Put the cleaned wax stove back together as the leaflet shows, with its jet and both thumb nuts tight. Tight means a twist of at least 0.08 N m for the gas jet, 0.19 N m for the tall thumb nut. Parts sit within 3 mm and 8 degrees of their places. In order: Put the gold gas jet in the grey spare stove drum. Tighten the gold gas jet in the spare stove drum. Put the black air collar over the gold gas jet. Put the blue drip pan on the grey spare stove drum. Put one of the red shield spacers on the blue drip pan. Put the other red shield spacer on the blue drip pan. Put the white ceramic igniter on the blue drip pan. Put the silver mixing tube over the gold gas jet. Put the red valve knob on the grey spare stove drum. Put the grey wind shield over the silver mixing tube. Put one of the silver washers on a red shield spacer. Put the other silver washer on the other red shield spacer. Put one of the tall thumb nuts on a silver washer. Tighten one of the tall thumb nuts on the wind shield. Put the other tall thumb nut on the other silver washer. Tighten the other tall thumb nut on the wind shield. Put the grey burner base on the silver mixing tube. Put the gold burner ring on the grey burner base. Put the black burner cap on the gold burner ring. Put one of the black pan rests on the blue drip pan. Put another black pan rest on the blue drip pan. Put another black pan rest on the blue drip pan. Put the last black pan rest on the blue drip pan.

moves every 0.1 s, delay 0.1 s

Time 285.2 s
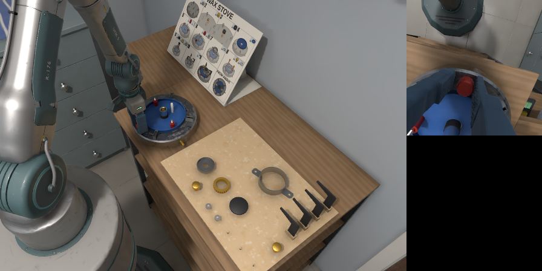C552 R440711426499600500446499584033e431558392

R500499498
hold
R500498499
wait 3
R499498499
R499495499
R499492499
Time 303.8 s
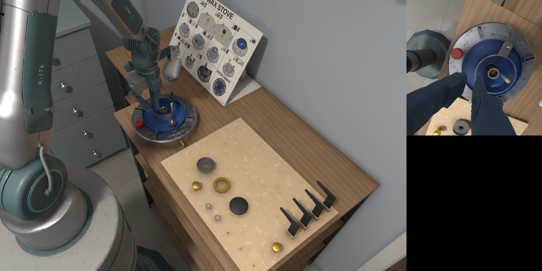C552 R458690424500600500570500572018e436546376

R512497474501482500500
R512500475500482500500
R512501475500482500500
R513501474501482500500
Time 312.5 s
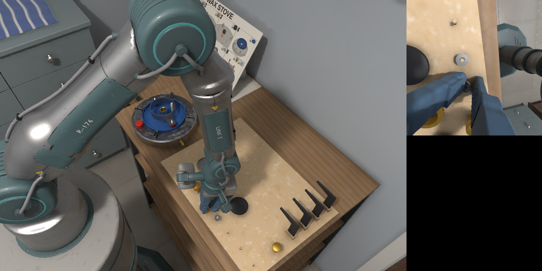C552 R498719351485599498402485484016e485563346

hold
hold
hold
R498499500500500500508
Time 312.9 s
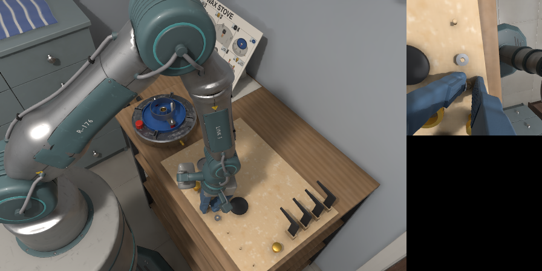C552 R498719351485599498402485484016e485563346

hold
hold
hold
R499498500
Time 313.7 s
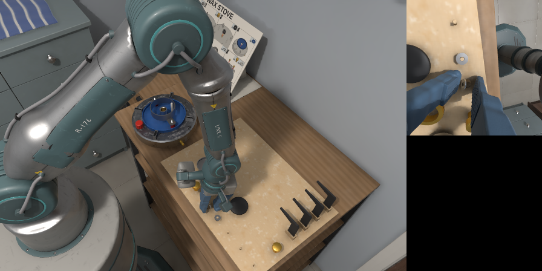C552 R498716351485599498402485484024e483561345

R499488500499498500500
R500490500499493500500
R501494500500488500500
R501497500500485500500
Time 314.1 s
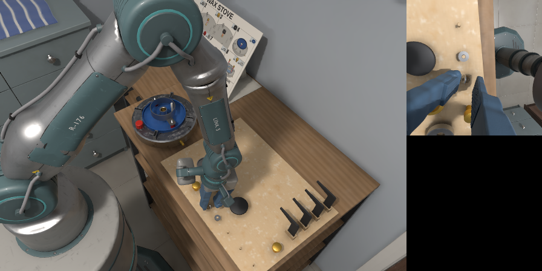C552 R498713351485599496405484475024e481558345

R501498499500483500500
R501499499500482500500
R501499499500482500500
R501499500500482500500
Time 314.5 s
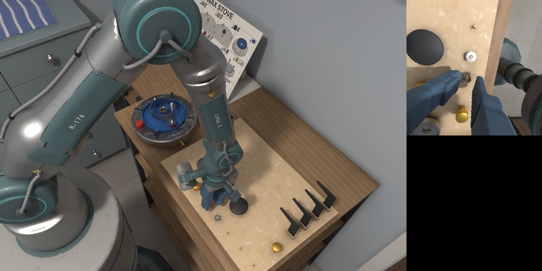C552 R499713351486599492415484451024e480558346

R501499500500482500500
R501499500500482500500
R501499500500482499500
R501499500500482499500
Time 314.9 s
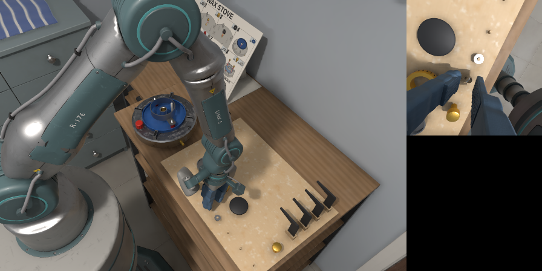C552 R500713351489599489431485429024e480558348

R501499500499482500500
R501499499499482500500
R502499500500482500500
R502498500500483500500
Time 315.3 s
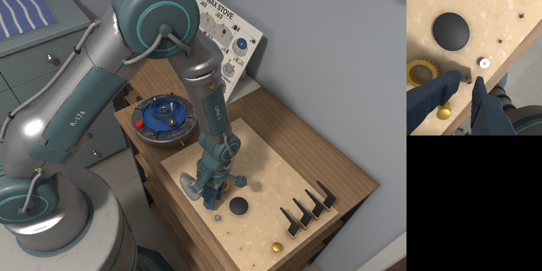C552 R501713351493599486453484413024e479558349

R502498499500483500500
R501499499500482500500
R502499500500482500500
R502499500500482500500
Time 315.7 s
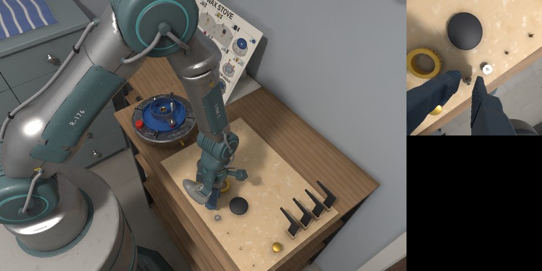C552 R503713350496599485478484404024e479558350

R501499500500482499500
R501499500500482499500
R501499501500482500500
R501499500500484500500
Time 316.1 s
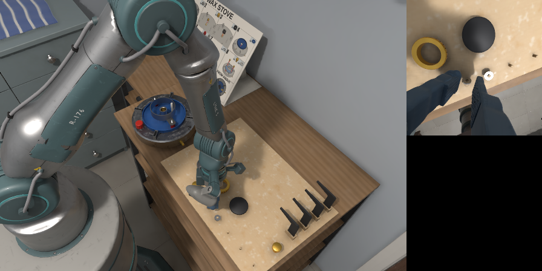C552 R504713351501599484505484401024e478558350

R501501500500487500500
R500502500500491500500
R500502500500495499500
R499501500
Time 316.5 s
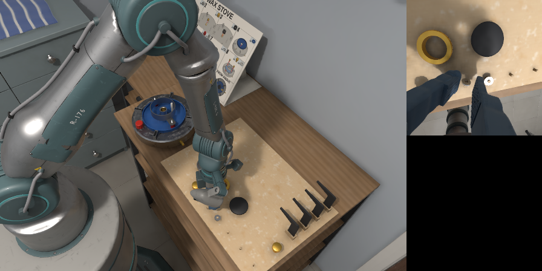C552 R504714351503599485519484403024e479558351

hold
hold
R499501499500502500500
R499503499500504500500
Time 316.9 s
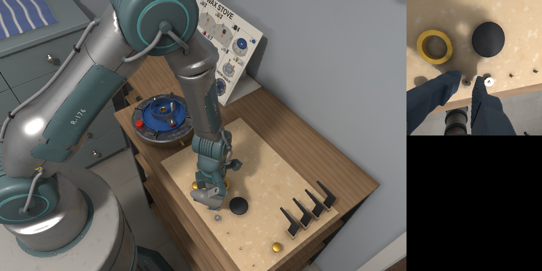C552 R504714351503599485518484403024e479559351

R499505499500505500500
R498506499501506500500
R498505499
R499504500
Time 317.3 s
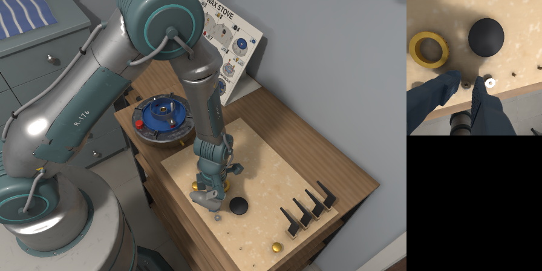C552 R504717350502599485511485402024e481561351

R499504501
R499504501500500500500
R499503500
R498502500
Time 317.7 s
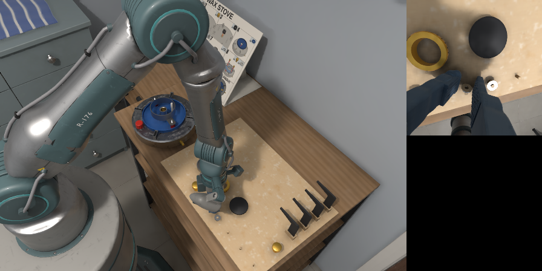C552 R504719350502599485511485402024e483563352

hold
hold
hold
R499499500500500500496
R499499501
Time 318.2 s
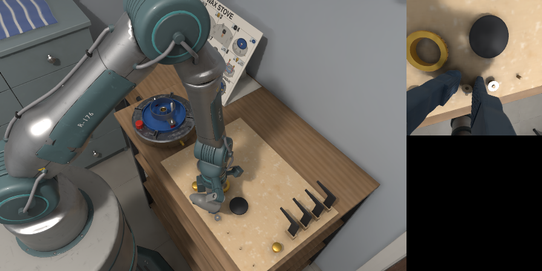C552 R504720350502599485511485402024e483563352

hold
hold
hold
R499499500500500500495
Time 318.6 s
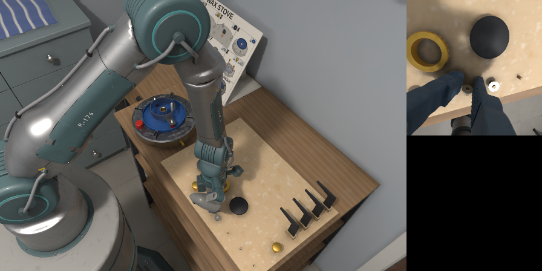C552 R504720351501599485511485402020e483563352

hold
hold
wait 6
R499498500
R500497500
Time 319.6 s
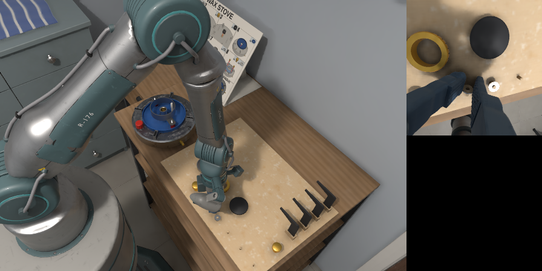C552 R504719351501599485511485402016e483563352

R500497500
R499497499
hold
R499498500
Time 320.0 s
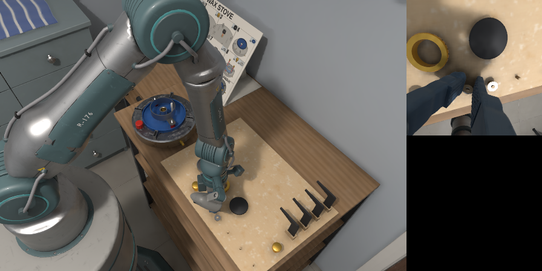C552 R505719351501599485511485402016e482562351

hold
hold
hold
R499497500
R499495500
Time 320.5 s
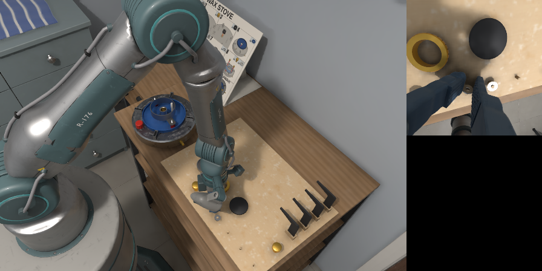C552 R505718351501599485511485402016e482562351

R499492499
R498489500
R498486501500502500500
R498485503500504500500
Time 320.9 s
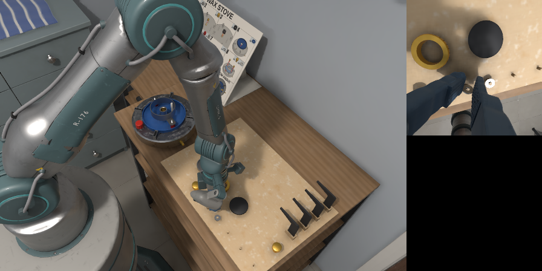C552 R505714351501599485510485402016e479559350

R497486504500506499500
R495488505500509499500
R494490506500512500500
R494492508500514500500
